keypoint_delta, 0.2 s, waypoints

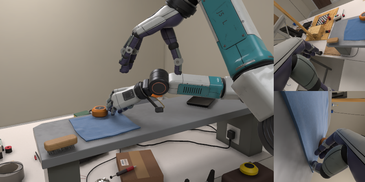R -84 392 1001, -35 66 66, -89 -2 -45, 14, tips 15 33 122, 21 62 122, 4 62 123, -12 63 120, -28 65 108. L 32 134 606, 0 100 0, 96 0 -28, 93, tips 15 10 122, 21 -103 119, 4 -105 123, -13 -106 119, -28 -102 98. Camera 409, 0 30 96, 100 1 0

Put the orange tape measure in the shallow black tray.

R500502501495499497507500504t501508498i500499500m500498499r500496500l500495500 L500500500
